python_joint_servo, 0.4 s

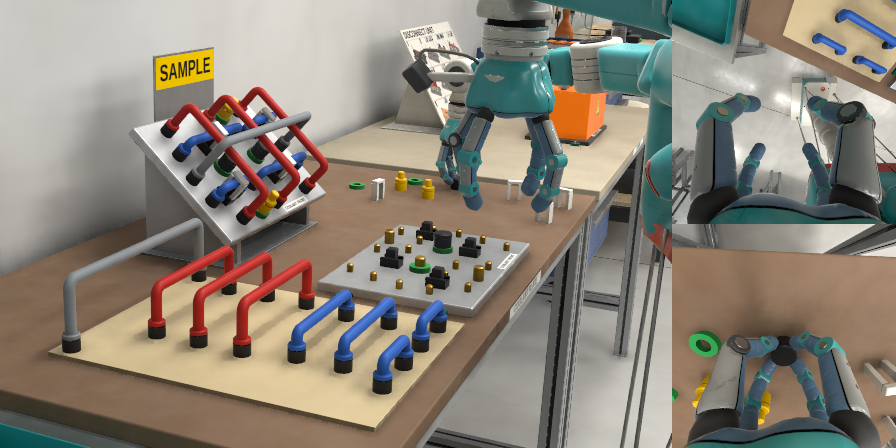R joints 22 86 -31 48 96 -80 -149, 323 -770 16, 0 0 -100, -42 91 0, 23, tips 0 -18 122, 17 0 123, 0 18 122, -19 0 123. L joints 99 80 -73 112 -67 96 10, 398 299 255, 0 -1 -100, 71 -71 0, 70, tips 0 42 123, 41 0 123, 0 -41 123, -41 0 123. Torso joints 436. Base. Camera 543 1217 477, 1 -96 -27, -100 -2 3
right.servo_j([0.389, 1.506, -0.548, 0.845, 1.674, -1.391, -2.601])
right.gripper.move(0.023)
right.move_thumb(0.000, -0.018, 0.122)
right.move_index(0.017, 0.000, 0.123)
right.move_middle(0.000, 0.018, 0.122)
right.move_ring(-0.019, 0.000, 0.123)
left.servo_j([1.724, 1.398, -1.273, 1.962, -1.164, 1.678, 0.176])
left.gripper.move(0.070)
left.move_thumb(0.000, 0.042, 0.123)
left.move_index(0.041, 0.000, 0.123)
left.move_middle(0.000, -0.041, 0.123)
left.move_ring(-0.041, 0.000, 0.123)
torso.move(0.436)
base.move(0.000, 0.000, 0.000)

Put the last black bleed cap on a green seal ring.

right.servo_j([0.408, 1.534, -0.572, 0.860, 1.697, -1.404, -2.594])
right.gripper.move(0.007)
right.move_thumb(0.000, 0.003, 0.111)
right.move_index(-0.014, 0.000, 0.102)
right.move_middle(0.000, -0.010, 0.104)
right.move_ring(0.013, 0.000, 0.103)
left.servo_j([1.717, 1.399, -1.276, 1.967, -1.169, 1.670, 0.176])
left.move_thumb(0.000, 0.041, 0.124)
left.move_index(0.042, 0.000, 0.123)
left.move_middle(0.000, -0.042, 0.123)
left.move_ring(-0.042, 0.000, 0.123)
torso.move(0.439)
